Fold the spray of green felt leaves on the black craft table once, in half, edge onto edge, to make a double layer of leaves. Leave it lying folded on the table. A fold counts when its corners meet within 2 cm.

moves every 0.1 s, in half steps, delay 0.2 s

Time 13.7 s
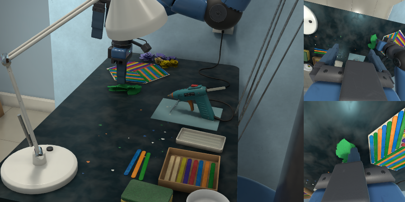C526 R486629548500600499520501598000e562543561 L472573504489599504522498597094e547546475

R538514492
R512528498
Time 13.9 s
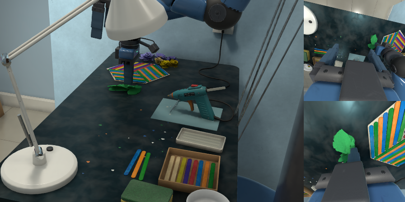C526 R491629547500600500520500598000e566544561 L472573504489599504522498597094e547546475

R500526500
R498514500
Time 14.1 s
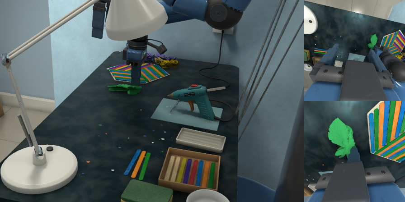C526 R496630546499600500520500598000e571546561 L473572504489599504522498597094e547546475

R502498500
R504484503
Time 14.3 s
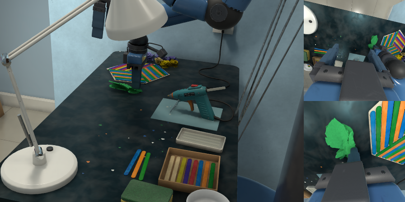C526 R496633546499600500520501598000e569546561 L472572504489599504522498597094e547546475

R502466502
R500456500
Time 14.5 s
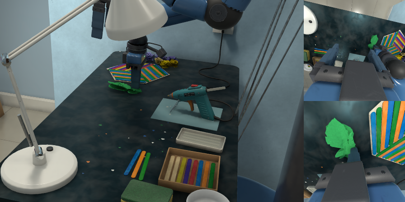C526 R496632546500600500520501598000e570546561 L472573504489599504522498597094e547546475

R502472500
R502490500
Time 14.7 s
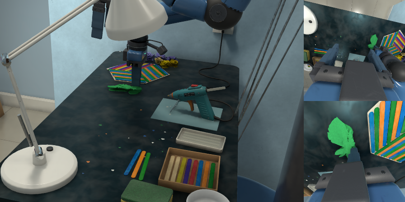C526 R496629546500600499520501598000e571547562 L472573504489599504522498597094e547546475

hold
hold
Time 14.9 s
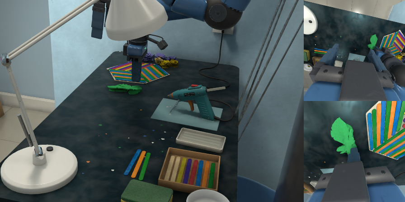C526 R496625546500600500520501598000e572547562 L472572504489599504522498597094e547546475

hold
R495498483500500500532
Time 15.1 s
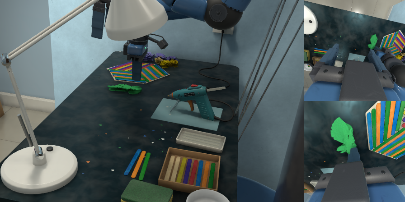C526 R496625546500600500520501598000e572547562 L472572504489599504522498597094e547546475

R491498468
R494506477
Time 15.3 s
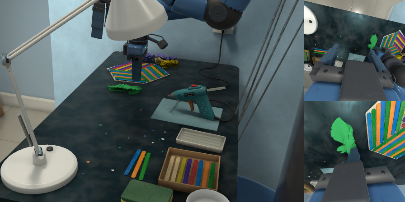C526 R496625546500600500520500598000e572547561 L472573504489599504522498597094e547546475

R499518492
R498524500
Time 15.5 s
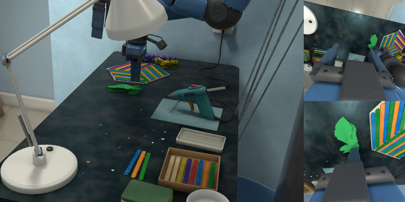C526 R495625543500600500520501598000e571546561 L472572504489599504522498598094e547546475

R500526502
R500524500
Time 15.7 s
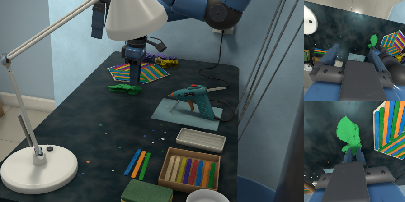C526 R495628542500600500520500598030e569546560 L472573504489599504522498597094e547546475

R500522500
R500516500
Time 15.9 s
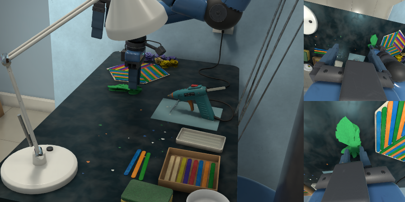C526 R495630542500600500520500598032e568545560 L472573504489599504522498597094e547546475

R500510500
R502498500
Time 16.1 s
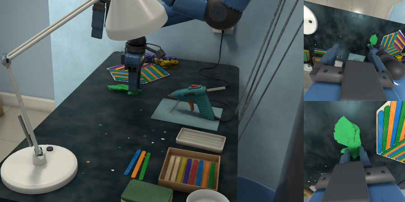C526 R495632542500600500520501598032e567545559 L472572504489599504522498597094e547546475

R502482500
R493458503
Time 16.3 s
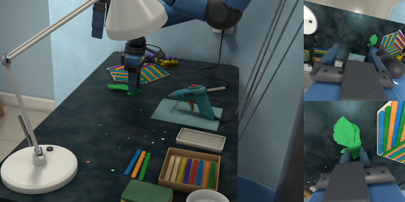C526 R494633542499600500520501598032e567545559 L473572504489599504522498597094e547546475

R487442504
R491462503
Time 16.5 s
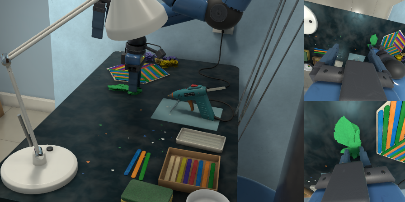C526 R495631542500600500520500598032e568545560 L472573504489599504522498598094e547546475

R498488500
hold
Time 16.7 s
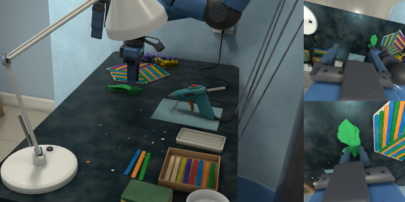C526 R493624542500600499520501598032e569546560 L472573504489599504522498598094e547546475

hold
R508482513500500500540
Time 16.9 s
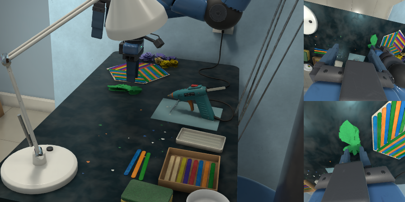C526 R493623542500600499520501598032e569545560 L472572504489599504522498597094e547546475

R514462527500500500540
R521448536500500500540
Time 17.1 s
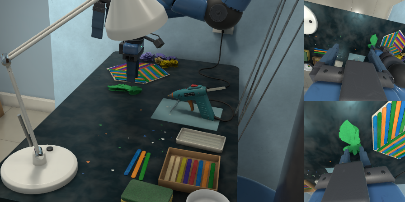C526 R493623542500600500520500598032e570546561 L472573504489599504522498598094e547546475

R522444538500500500540
R519452533500500500540
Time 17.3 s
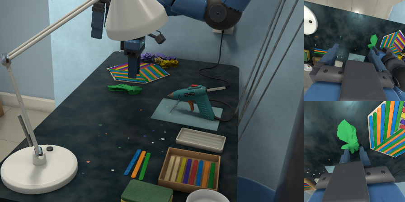C526 R494619545500600499520501598032e572547561 L472573504489599504522498597094e547546475

R512466524500500498535
R506484513
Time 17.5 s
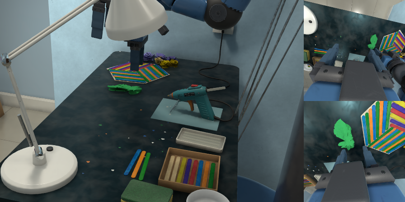C526 R497613549499600499520501598059e576548563 L472572504489599504522498597094e547546475

hold
hold
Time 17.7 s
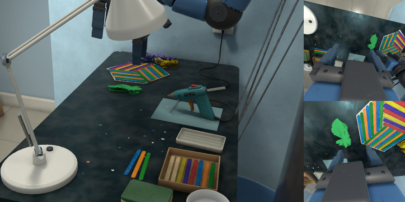C526 R498608552500600499520501598077e577549564 L472572504489599504522498597094e547546475

hold
hold
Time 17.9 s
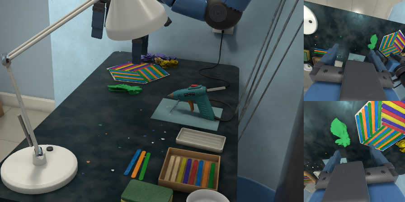C526 R498608553500600499520501598094e577549564 L472573504489599504522498598094e547546475

hold
hold
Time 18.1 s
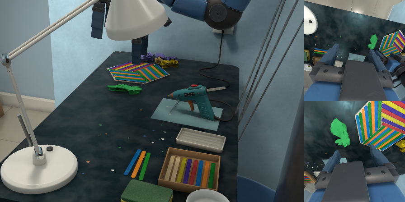C526 R498608553500600499520501598094e577549564 L472573504489599504522498597094e547546475

hold
hold
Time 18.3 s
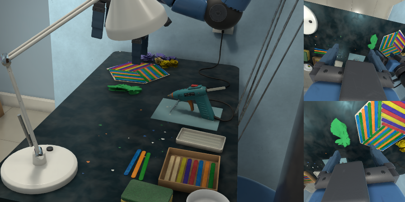C526 R498608553500600499520501598094e577549564 L472572504489599504522498597094e547546475

hold
hold
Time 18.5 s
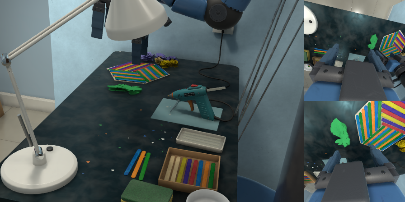C526 R498608553500600499520501598094e577549564 L472573504489599504522498597094e547546475

hold
hold
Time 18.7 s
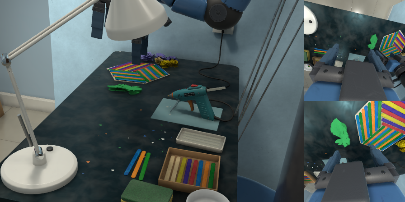C526 R498608553500600499520501598094e577549564 L472573504489599504522498597094e547546475

done
